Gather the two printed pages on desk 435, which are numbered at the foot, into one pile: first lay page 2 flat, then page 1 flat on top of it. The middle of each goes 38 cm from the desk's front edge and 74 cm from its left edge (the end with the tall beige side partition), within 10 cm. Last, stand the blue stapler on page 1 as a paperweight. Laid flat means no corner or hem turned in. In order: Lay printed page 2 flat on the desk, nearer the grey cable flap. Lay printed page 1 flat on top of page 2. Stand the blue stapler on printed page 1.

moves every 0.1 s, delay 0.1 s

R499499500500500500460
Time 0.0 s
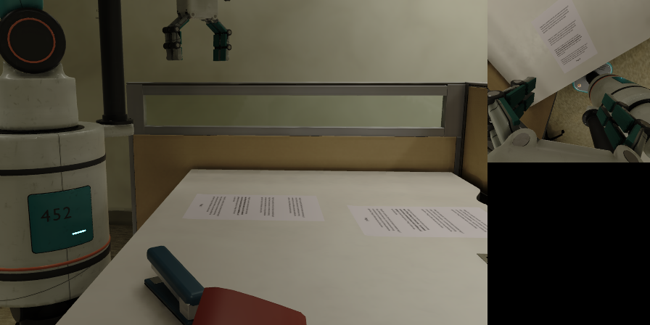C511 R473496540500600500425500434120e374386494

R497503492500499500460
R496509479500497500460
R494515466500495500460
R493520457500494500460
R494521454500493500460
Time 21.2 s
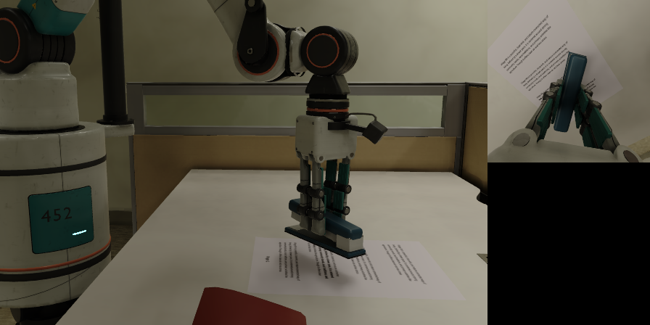C511 R533559435499600500417499445029e460417470

R510522503500500498500
R502515500
R499507500
hold
hold
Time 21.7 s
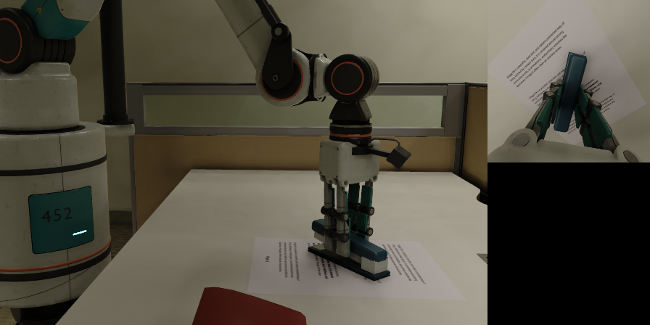C511 R541568436500600500417500445029e467425469

hold
R499500500500500500540
R499500500500500500540
R499499500500500500540
R499500500500500500540
R498499500500500500528
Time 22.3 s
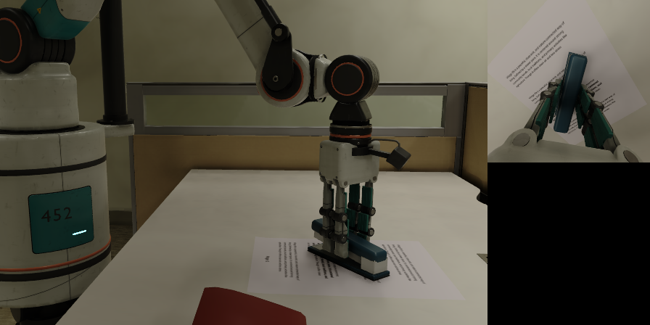C511 R541568437500600500417500445044e468425469

hold
R499495500
R499484500
R499471500
R496461501
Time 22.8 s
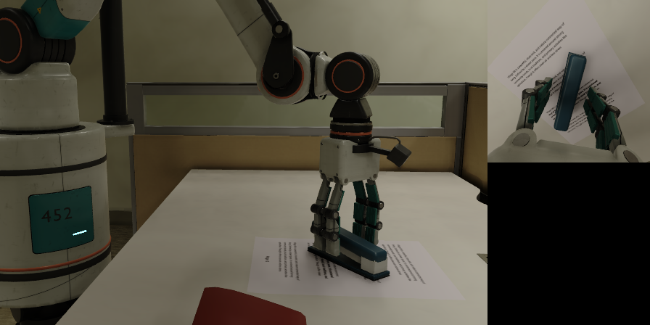C511 R541566436500600500417500445072e466423469

R493455503
R489453505
R486454506
R486460506
R488469504
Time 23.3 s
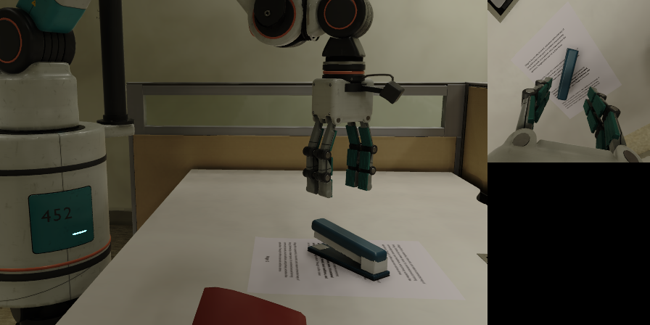C511 R536542438500600500417500445072e453408475

R493483502
R497494501
hold
hold
hold
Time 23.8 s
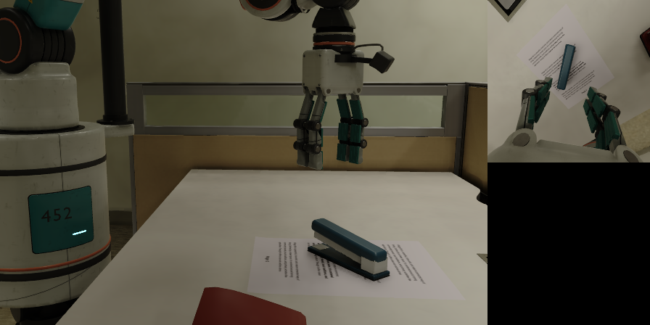C511 R534534440500600500417500445072e447403478

hold
hold
R498498499
hold
hold
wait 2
